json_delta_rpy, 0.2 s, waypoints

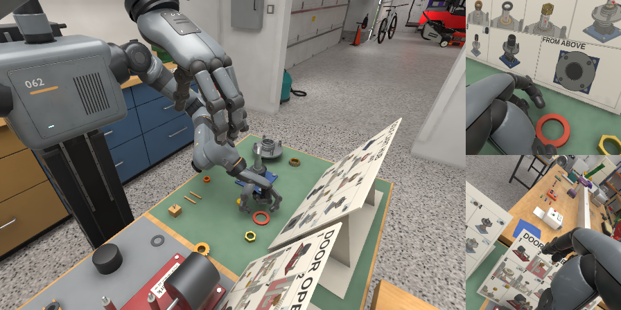R 611 21 404, 0 0 -100, 100 0 0, 96, tips 17 -13 122, 29 106 124, 6 107 125, -18 107 121. L 606 217 18, 36 -36 -86, -64 -77 5, 33, tips 17 -13 110, 27 -80 112, 6 -44 75, -13 -40 67. Camera 843 -201 554, -52 64 -57, 78 63 0

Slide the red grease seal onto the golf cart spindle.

{"right": {"position": {"x": 0.3, "y": 0.3, "z": 0.0}}, "left": {"position": {"x": 6.5, "y": -6.7, "z": -16.7}, "thumb": {"thumb_x": -0.1, "thumb_y": 0.0, "thumb_z": 0.0}, "index": {"index_x": -0.1, "index_y": -0.3, "index_z": 0.1}, "middle": {"middle_x": 0.0, "middle_y": -0.1, "middle_z": 0.2}, "ring": {"ring_x": 0.2, "ring_y": 0.2, "ring_z": 0.9}}}
